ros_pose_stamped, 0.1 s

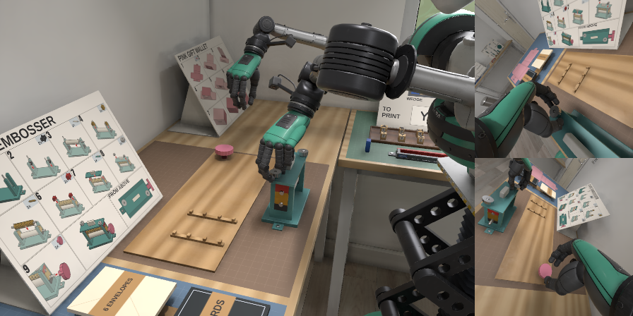R 552 -340 913, 0 1 -100, 50 87 1, 28, tips 15 25 124, 23 69 126, 6 68 126, -10 40 66, -21 39 60. L 459 -5 864, -1 1 -100, -64 -76 0, 29, tips 15 -25 124, 24 -68 125, 7 -69 126, -10 -40 64, -21 -39 58. Base. Camera 459 859 1295, 9 -90 -42, -99 -10 1
right_pose: {position: {x: 0.5520, y: -0.3402, z: 0.9132}, orientation: {x: -0.257, y: -0.966, z: -0.004, w: 0.001}}
right_gripper: {position: 0.0284}
right_thumb: {thumb_x: 0.0152, thumb_y: 0.0250, thumb_z: 0.1243}
right_index: {index_x: 0.0232, index_y: 0.0685, index_z: 0.1256}
right_middle: {middle_x: 0.0061, middle_y: 0.0681, middle_z: 0.1256}
right_ring: {ring_x: -0.0099, ring_y: 0.0400, ring_z: 0.0662}
right_little: {little_x: -0.0208, little_y: 0.0388, little_z: 0.0598}
left_pose: {position: {x: 0.4587, y: -0.0053, z: 0.8636}, orientation: {x: -0.939, y: 0.343, z: 0.005, w: 0.001}}
left_gripper: {position: 0.0285}
left_thumb: {thumb_x: 0.0152, thumb_y: -0.0250, thumb_z: 0.1241}
left_index: {index_x: 0.0239, index_y: -0.0681, index_z: 0.1248}
left_middle: {middle_x: 0.0066, middle_y: -0.0688, middle_z: 0.1256}
left_ring: {ring_x: -0.0101, ring_y: -0.0404, ring_z: 0.0636}
left_little: {little_x: -0.0211, little_y: -0.0391, little_z: 0.0577}
base: {forward: 0.0000, left: 0.0000, turn_left: 0.000}

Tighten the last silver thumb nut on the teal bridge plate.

right_pose: {position: {x: 0.5521, y: -0.3403, z: 0.9132}, orientation: {x: -0.258, y: -0.966, z: -0.004, w: 0.001}}
right_gripper: {position: 0.0283}
right_thumb: {thumb_x: 0.0144, thumb_y: 0.0244, thumb_z: 0.1243}
right_index: {index_x: 0.0232, index_y: 0.0686, index_z: 0.1255}
right_middle: {middle_x: 0.0060, middle_y: 0.0682, middle_z: 0.1256}
right_ring: {ring_x: -0.0099, ring_y: 0.0400, ring_z: 0.0656}
right_little: {little_x: -0.0207, little_y: 0.0387, little_z: 0.0598}
left_pose: {position: {x: 0.4585, y: -0.0054, z: 0.8633}, orientation: {x: -0.939, y: 0.344, z: 0.006, w: 0.002}}
left_gripper: {position: 0.0095}
left_thumb: {thumb_x: 0.0151, thumb_y: -0.0288, thumb_z: 0.1251}
left_index: {index_x: 0.0239, index_y: -0.0652, index_z: 0.1258}
left_middle: {middle_x: 0.0066, middle_y: -0.0628, middle_z: 0.1256}
left_ring: {ring_x: -0.0101, ring_y: -0.0404, ring_z: 0.0665}
left_little: {little_x: -0.0211, little_y: -0.0392, little_z: 0.0597}
